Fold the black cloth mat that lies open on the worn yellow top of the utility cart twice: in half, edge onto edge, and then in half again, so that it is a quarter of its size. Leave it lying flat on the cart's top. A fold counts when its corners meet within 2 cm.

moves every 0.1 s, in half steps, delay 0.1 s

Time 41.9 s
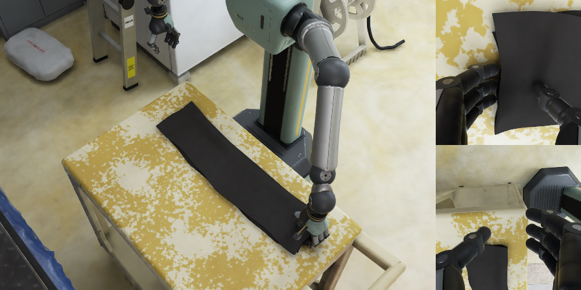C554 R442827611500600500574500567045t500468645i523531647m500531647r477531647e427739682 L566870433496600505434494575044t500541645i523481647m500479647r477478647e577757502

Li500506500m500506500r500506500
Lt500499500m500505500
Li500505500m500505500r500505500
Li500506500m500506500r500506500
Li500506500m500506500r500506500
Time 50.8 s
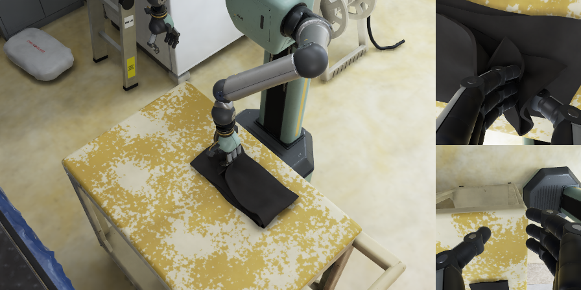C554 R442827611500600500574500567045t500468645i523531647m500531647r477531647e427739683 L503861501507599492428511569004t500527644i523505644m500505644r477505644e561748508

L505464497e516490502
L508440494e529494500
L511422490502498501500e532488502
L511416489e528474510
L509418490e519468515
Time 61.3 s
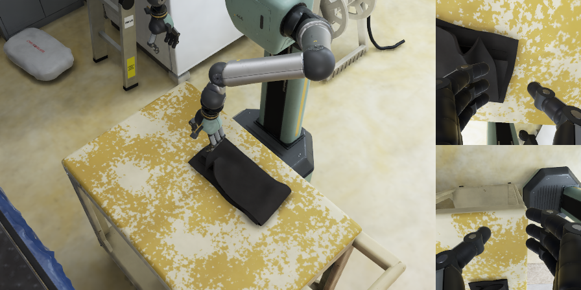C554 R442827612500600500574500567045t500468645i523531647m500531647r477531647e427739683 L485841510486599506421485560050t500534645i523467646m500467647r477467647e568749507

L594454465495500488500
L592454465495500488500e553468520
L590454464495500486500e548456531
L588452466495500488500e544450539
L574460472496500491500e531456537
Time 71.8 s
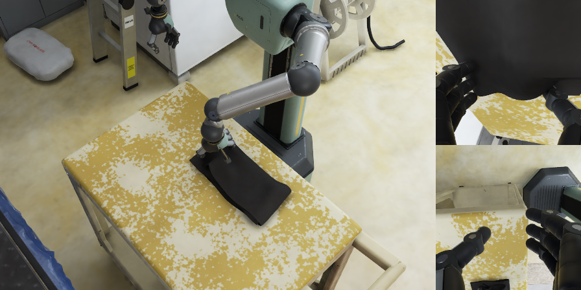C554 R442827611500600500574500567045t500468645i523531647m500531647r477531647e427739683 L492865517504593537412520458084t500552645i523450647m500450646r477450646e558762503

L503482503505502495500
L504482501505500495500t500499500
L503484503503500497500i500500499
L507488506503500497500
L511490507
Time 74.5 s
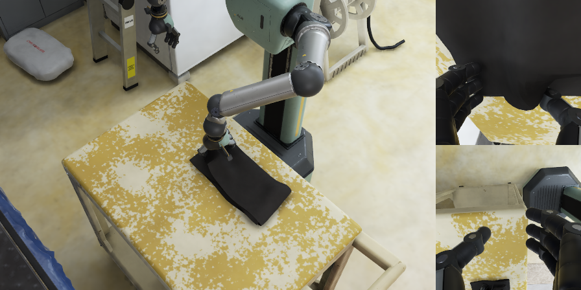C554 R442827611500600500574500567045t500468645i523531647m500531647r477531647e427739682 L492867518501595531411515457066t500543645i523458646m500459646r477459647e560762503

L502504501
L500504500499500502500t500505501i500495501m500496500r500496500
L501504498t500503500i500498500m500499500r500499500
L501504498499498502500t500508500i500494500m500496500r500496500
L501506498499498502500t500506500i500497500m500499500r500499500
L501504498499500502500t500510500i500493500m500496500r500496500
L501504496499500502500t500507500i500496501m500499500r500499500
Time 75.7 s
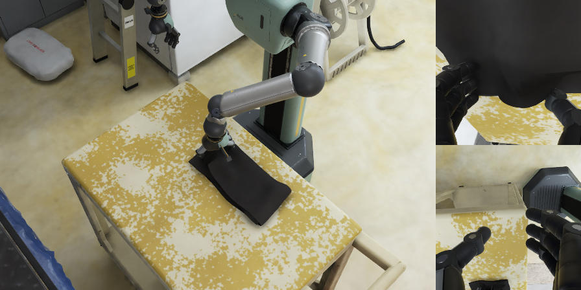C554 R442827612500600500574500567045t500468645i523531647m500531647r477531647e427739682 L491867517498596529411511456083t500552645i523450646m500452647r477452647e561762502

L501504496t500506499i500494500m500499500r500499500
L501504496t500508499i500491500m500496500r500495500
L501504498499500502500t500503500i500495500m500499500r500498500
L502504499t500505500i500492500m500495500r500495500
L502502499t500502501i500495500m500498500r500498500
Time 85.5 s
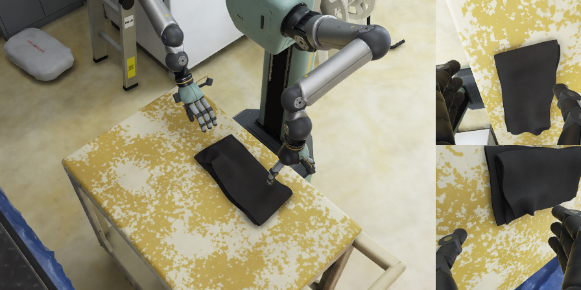C554 R477841529529585456552447432110t500435645i523562647m500563647r477562647e426766628 L550829467500600500411500455119t500569645i523432647m500432647r477432646e604740517

hold
hold
hold
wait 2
R497496512 L489502510502506501500t500496500i500503500m500503500r500504500
R493494519 L476506520501516502500t500492500i500506500m500506500r500508500
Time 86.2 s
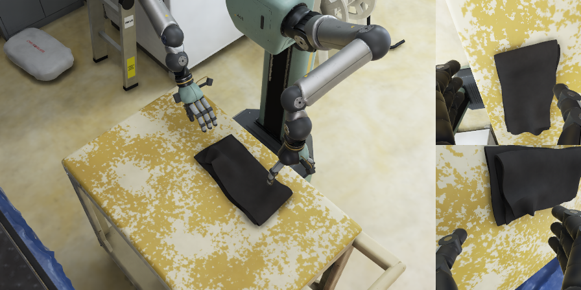C554 R477841529529585456552448432110t500435645i523562647m500563647r477562647e426766628 L550830467500600500411500455119t500569645i523432647m500432647r477432646e604740517

R486494527502500501500 L461510531501526502500t500490500i500509500m500509500r500510500
R484494535 L451512537503532505500t500490500i500510500m500510500r500511500
R483492539504498501500 L446514539503536505500t500493500i500511500m500511500r500511500
R481492538 L446514539503536505500t500494500i500511500m500511500r500511500
R484492537504500501500e491488527 L448516540503536505500t500495500i500511500m500511500r500511501
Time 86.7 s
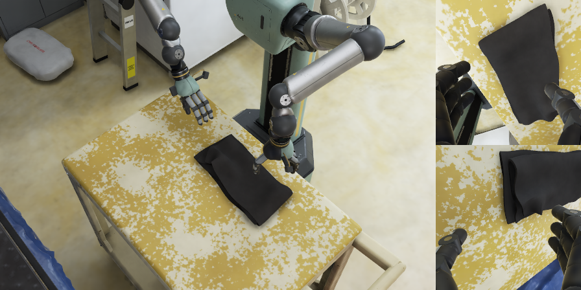C554 R473839538529586459552450431110t500435645i523562647m500563647r477562647e423764636 L536834476497600504401498485091t500557645i523448647m500448647r477449646e598739516

R484492537504500499500e493488527 L448516540502536507500t500494499i500511499m500511499r500512500
R484492537 L448514538502536507500t500493500i500511500m500511500r500512500
R484492537504500501500 L448514540502536507500t500491500i500511500m500511500r500511500
R482492537504498501500 L446514539502534507500t500490500i500505500m500505500r500505500
R482492537 L446516539502536507500t500490500i500505500m500505500r500504500
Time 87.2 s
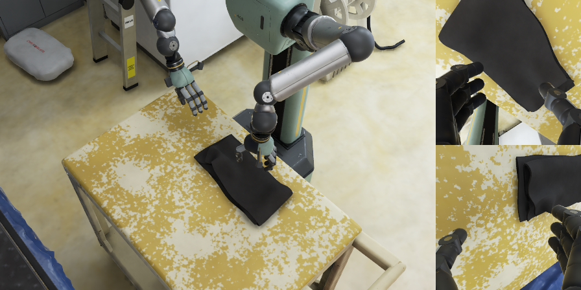C554 R468838548529588462553452430110t500435645i523562647m500563647r477562647e420762644 L522839486494600508402492518067t500547645i523463647m500463647r477465647e590738514

R484492537504500499500 L446516539500536506500t500490500i500504500m500504500
R484492537 L448514538500534508500t500490500i500504500r500502500
R484492537504500501500 L448514538502534509500t500495499i500504499m500504499r500504499
R483494539 L448514540500536508500t500499500i500501500m500501500r500501500e467518485
R484494537504498501500 L448516540500536508500t500498500e468526479
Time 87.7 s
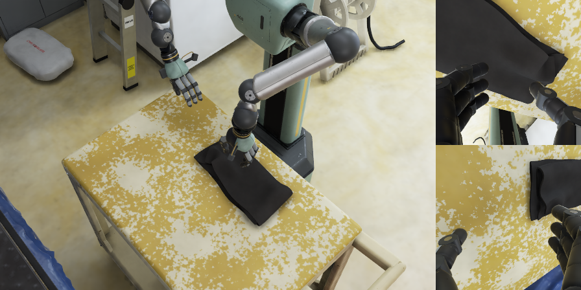C554 R464836556529589464553454429110t500435645i523562647m500563647r477562647e418762651 L508843495491599511413487547052t500537645i523467646m500467646r477468646e582738513

R484494537 L448516538500534508500t500494499i500502500m500502500r500502500e465522484
R482492535504500501500 L446516537499534510500t500487498i500506499m500506499r500506499e462522486
R484494535 L451518537500530508500t500499500i500501500m500501500r500501500e464524486
R491494525502500499500 L460526533500522506500i500498500m500498500r500498500
R494496513 L468532527501512504500
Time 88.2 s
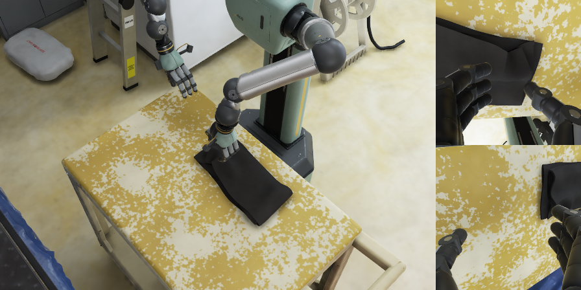C554 R459835566528590466553456428110t500435645i523562647m500563647r477562647e417760660 L494849505488598514432481571043t500531644i523470646m500470646r477470646e573744509

L476536520
R501498502 L481536516
L486530513
L491522510
L494518509
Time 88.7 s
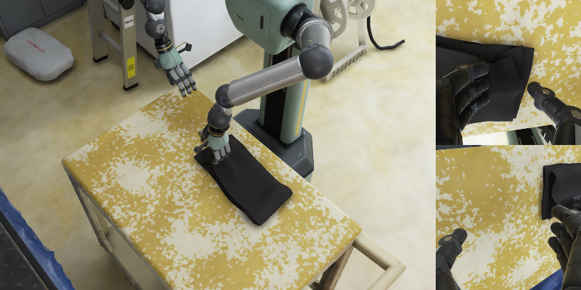C554 R459835566529590467553456428110t500435645i523562647m500563647r477562647e416761661 L488858509487598515435480573050t500534645i523467646m500467646r477468646e565748507

L494518507
L495518505
L492518506
L489514510
L489508511r500499501
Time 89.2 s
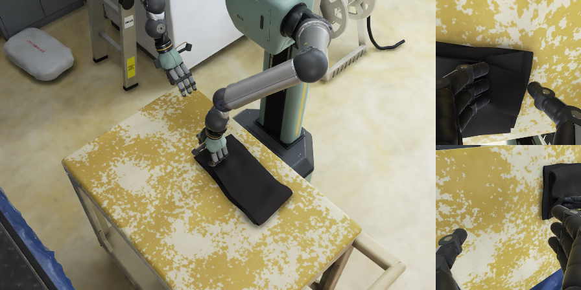C554 R459835566529590467553456428110t500435645i523562647m500563647r477562647e416760661 L486863511487598515435480573050t500534645i523467646m500467646r477468646e561751507

L488502513
L488494515
L490478514r500501500
L495460509
L510448501498500499500e517480507
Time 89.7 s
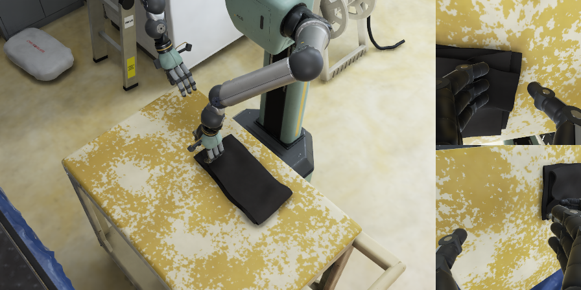C554 R459835566529590467553456428110t500435645i523562647m500563647r477562647e416761661 L483861513487598515435480573050t500534645i523467646m500467646r477466647e558750508

L527446491497500497500
L552452477495500497500
L571458467495500495500
L578462465493500494500e562490500
L578464465493500494500e563502496
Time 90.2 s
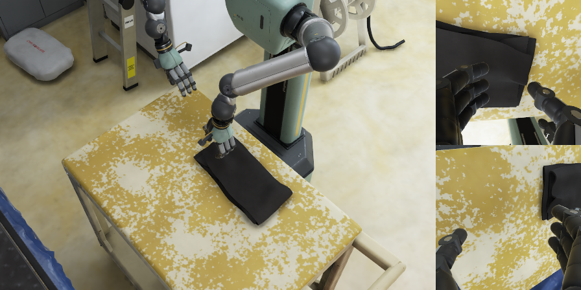C554 R459835566529590467553456428110t500435645i523562647m500563647r477562647e416761661 L497847507490599510434486574050t500534645i523467646m500467646r477467647e573743509

R499500502 L566470470495502495500e550502499
L545478479495502495500e528496503
L523488490
hold
hold
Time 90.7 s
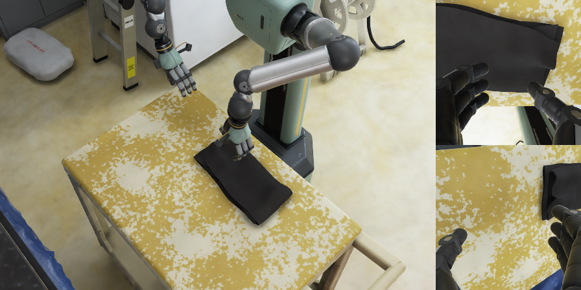C554 R459835566529590467553456428110t500435645i523562647m500563647r477562647e416761661 L508843502493599507434490575050t500534645i523467646m500467646r477467647e583743510

hold
hold
hold
R501498502 L492504521505500497500
L481510538512500495500
L470518558519500493500
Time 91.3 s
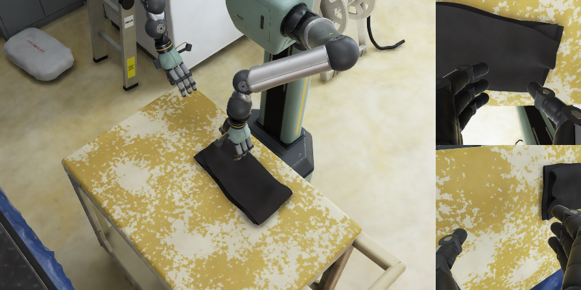C554 R459835566529590467553456428110t500435645i523562647m500563647r477562647e416761661 L506843504495599510434489575050t500534645i523467646m500467646r477467647e579743510

L464524573525500490500
L460526580527502491500
L462526579525502490500
L466526565521500491500e442532491
L472526550516500494500
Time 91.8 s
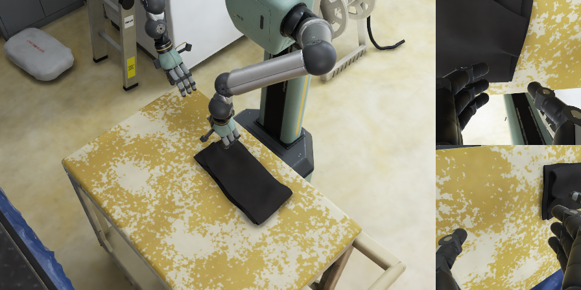C554 R459835566529590467553456428110t500435645i523562647m500563647r477562647e416761661 L497850522503595530433480572050t500534645i523467646m500467646r477467647e565746508

L480528528509500498500
L486524507504500501500
L489520495
L489516493
L490514491e482516497
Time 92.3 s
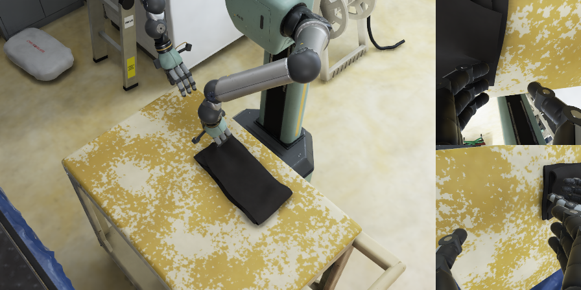C554 R459835566529590467553456428110t500435645i523562647m500563647r477562647e416761661 L491857528506592538433476570050t500534645i523467646m500467646r477467647e556753507

L492514492e485520496
L492514492e485526494
L492514492e488528493
L493506494e489520495
L495496495e492510498
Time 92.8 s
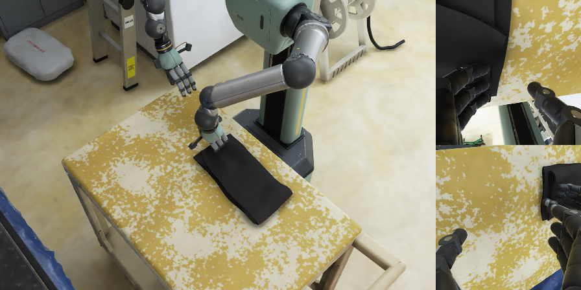C554 R459835566529590467553456428110t500435645i523562647m500563647r477562647e416761661 L489861526506592538433476570050t500534645i523467646m500467646r477467647e554757506

L501476496i500501501e501494502
L512460493e515480504
L533458478493500502500e535476501
L554466461489500503500e555478496
L570478446488500505500
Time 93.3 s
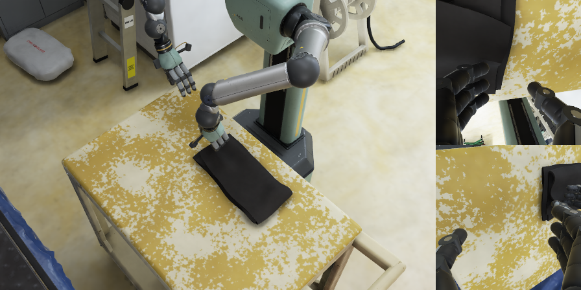C554 R459835566529590467553456428110t500435645i523562647m500563647r477562647e416761662 L491855522505593536433477571050t500534645i523467647m500467646r477467647e558755506

L579484438486500507500
L581488437484500506500
L581486439484500504500e581498501
L581486439484498504500
L579488438484498506500
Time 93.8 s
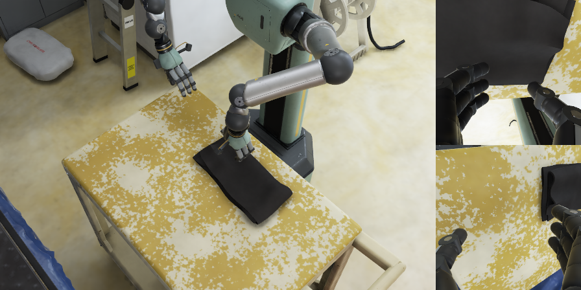C554 R459835566529590467553456428110t500435645i523562647m500563647r477562647e416761661 L512850505499597523434482573050t500534645i523467647m500467646r477467647e581752505

L579488438484500506500
L579486438484500504500
L565488451487500503500
L544492466489500501500e534502511
L523496483e512494507
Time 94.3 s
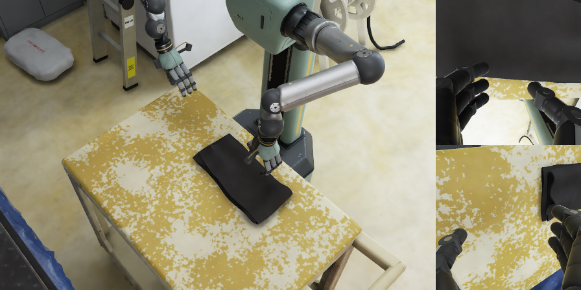C554 R459835566529590467553456428110t500435645i523562647m500563647r477562647e416761661 L532847489494599510434488574050t500535645i523467647m500467646r477467647e603755508

Le498494501
hold
hold
R512504487
R523510467496500499500e506502460
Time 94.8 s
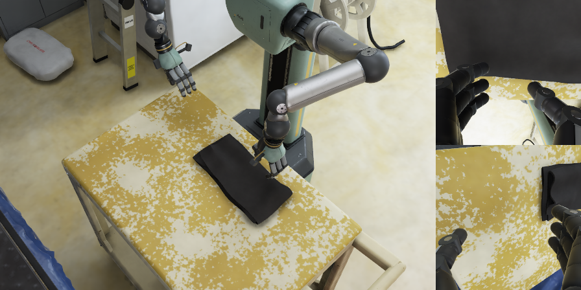C554 R459835566529590467553456428110t500435645i523562647m500563647r477562647e416761661 L535847486494599508434490575050t500535645i523467647m500467646r477467647e606755509

R536518443494500498500e509506442
R543524431492500498500e510518430
R550528422493500496500e515524421
R550526422491502495500e518526424
R549526426490502497500e522528427
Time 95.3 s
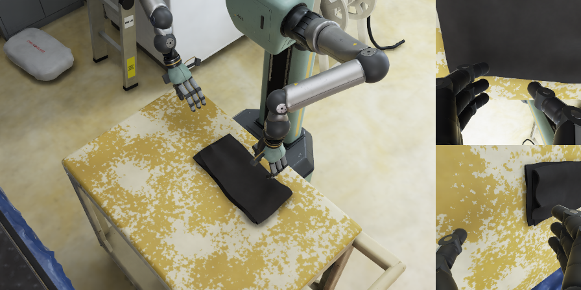C554 R470841548531587463552451430110t500435645i523562647m500563647r477562647e420765641 L535847486494600508434490575050t500535645i523467647m500467646r477467647e605755509

R549524426490500497500e522528431 L501496504
R550524422490500497500e530530427
R547526426490502497500e533528432
R542528435493502496500
R538528444
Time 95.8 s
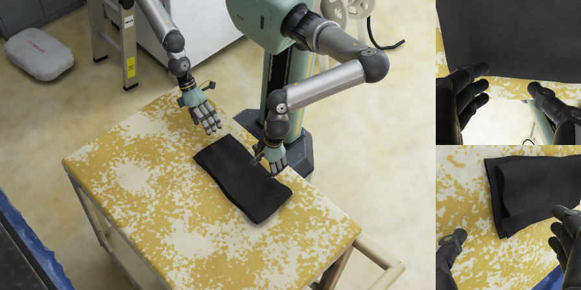C554 R482848528533584457550446433110t500435645i523562647m500563647r477562647e427770626 L535847486494600508434490575050t500535645i523467647m500467646r477467647e605755509

R533530455496500499500
R529528462
R525518469
R521510475
R519502476
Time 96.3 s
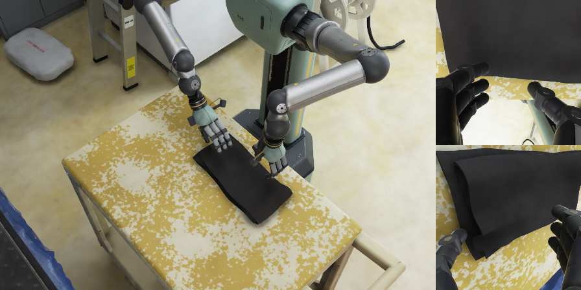C554 R491856514534582455550443434110t500435645i523562647m500563647r477562647e436778612 L535847486494600508434490575050t500535645i523467647m500467646r477467647e605754509

R516500479
R509500482499500502500
R496498482497502503500
R486498482
R479498484497502503500e508496494
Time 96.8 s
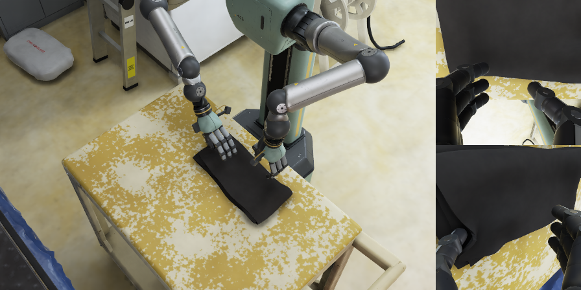C554 R494856508533583454550444434110t500435645i523562647m500563647r477562647e440778608 L535847486494600508434490575050t500535645i523467647m500467646r477467647e605754509

R475498485495502505500e508492494
R475496485e505498495
R473496485495502505500
R471498484495502505500
R467498483494502507500
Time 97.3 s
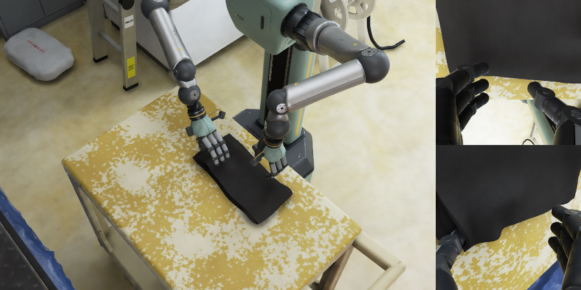C554 R487856503529582451551443435110t500435645i523562647m500563647r477562647e441778607 L535847486494600508434490575050t500535645i523467647m500467646r477467647e605754509

R467498485494502507500
R464492486494502507500
R465488491495502505500
R466470503497502503500
R467454522
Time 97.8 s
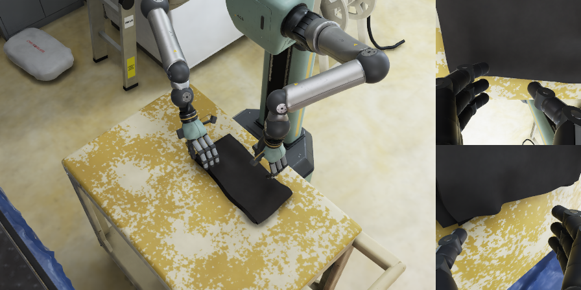C554 R477855498524581446553443437110t500435645i523562647m500563647r477562647e440776609 L535847486494600508434490575050t500535645i523467647m500467646r477467647e605754509

R478454550502500499500e472466536
R493462573505498497500
R504470586507498496500
R508474593509498496500
R510476596511498497500
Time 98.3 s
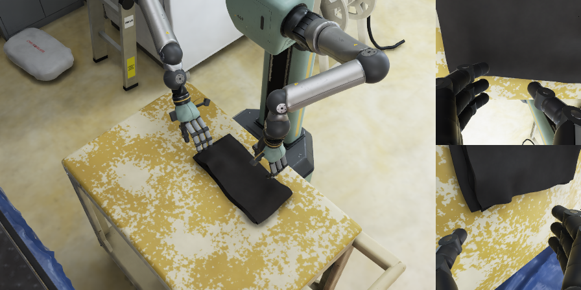C554 R473845513525582449552444436110t500435645i523562647m500563647r477562647e431770619 L535847486494599508434490575050t500535645i523467647m500467646r477467647e605755509

R511478592512498495500e474478549
R510482577509496496500e478484544
R508486556505496497500e485488531
R504494530
R501498511502500499500
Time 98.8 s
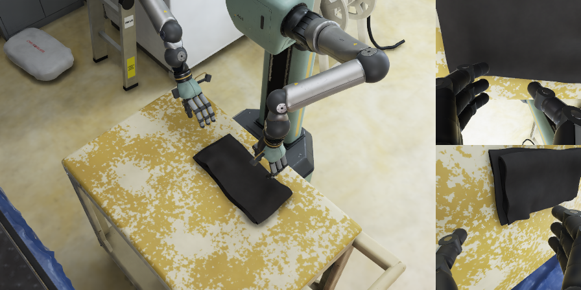C554 R476840535529585455552447433110t500435645i523562647m500563647r477562647e424764634 L535847486494600508434490575050t500535645i523467647m500467646r477467647e605754509

hold
hold
R496496515 L482500512499500502500
R491492533502500501500 L459504520501500502500
R485490550504500499500 L436506530503500503500
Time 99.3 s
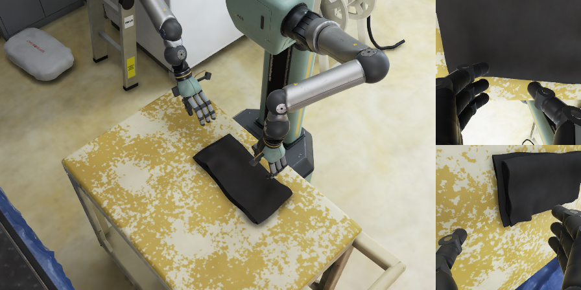C554 R476840536529585456552448432110t500435645i523562647m500563647r477562647e423764634 L533848487493599508434490575050t500535645i523467647m500467646r477467647e605754509

R480490561505498497500 L417510538503500503500
R478490567505498497500 L410512542503500505500
R478488569504498499500 L410512542505500505500
R480486567504498499500e490488553 L410512542505500505500
R482486566506500500500 L411512540505500505500
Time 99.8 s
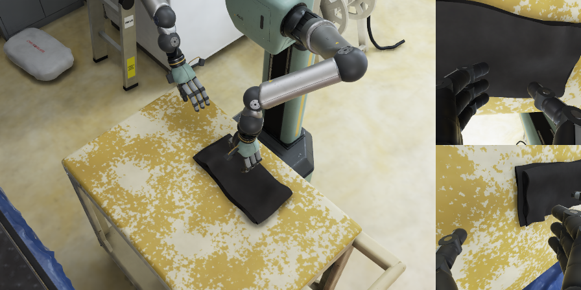C554 R470837552531586460552450431110t500435645i523562647m500563647r477562647e418763648 L512851496491599511435485574050t500535645i523467647m500467646r477467647e587750506

R483490562506500500500 L415514539505500505500e427512493
R484492552504498499500 L424516538503500505500
R489494532 L441524536
R496496515502500499500 L457526530501498502500
L473526522
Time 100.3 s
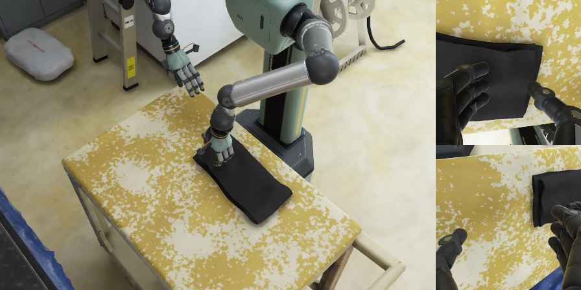C554 R466835565531588463552452430110t500435645i523562647m500563647r477562647e416761661 L490856506488598514435481574050t500535645i523467647m500467646r477467647e568752505

L483524516
L491520510
L492516508
L492514508
L492508506
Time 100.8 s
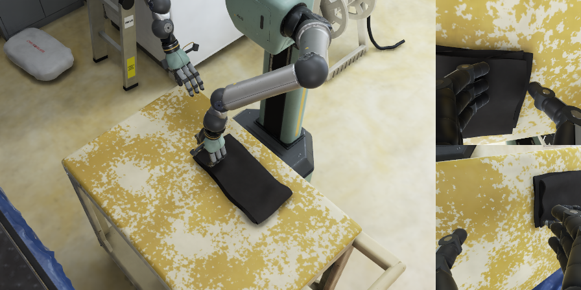C554 R466835566532588464552452429110t500435645i523562647m500563647r477562647e416761661 L485863510487598515435480573050t500535645i523467647m500467646r477467647e561755505

L495494505
L498476506
R501498502 L506454502e514484504
L519440493e526478505
L543444478498502499500e544476506
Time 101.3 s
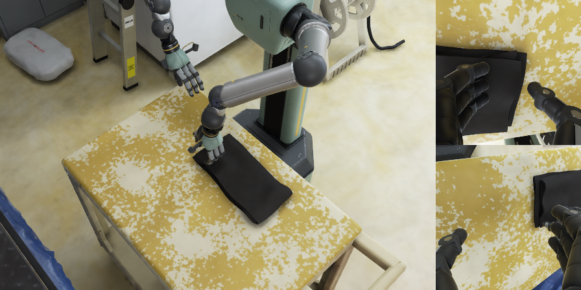C554 R466835566532588464552452429110t500435645i523562647m500563647r477562647e416761661 L484859511487598515435480573050t500535645i523467647m500467646r477467647e562753505

L568452464497502497500e559480503
L582458456497500497500
L589458453497500497500
L590458456497500495500
L589458455495500495500
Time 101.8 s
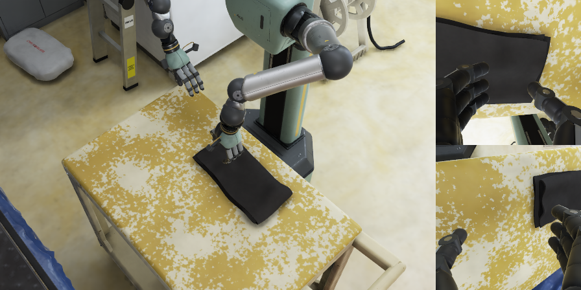C554 R466835566532588464552452429110t500435645i523562647m500563647r477562647e416761661 L502846501488599512435483574050t500535645i523467647m500467646r477467647e581748507

L587458455495500495500e561496512
L589458453495500495500e561502512
L587458455e551488520
L584460456497500495500e537466533
L569466465495500495500e522462533
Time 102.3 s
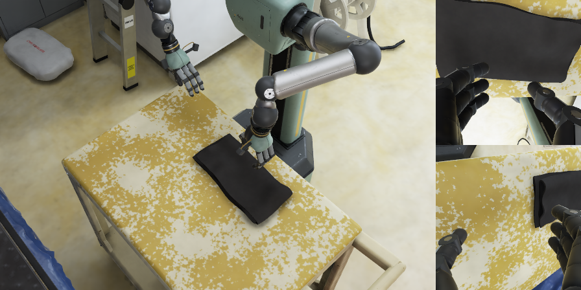C554 R466835566532588464552452429110t500435645i523562647m500563647r477562647e416761661 L526835488491599510435487574050t500535645i523467647m500467646r477467647e600746511

L550472474e513474522
L526484488
hold
hold
hold
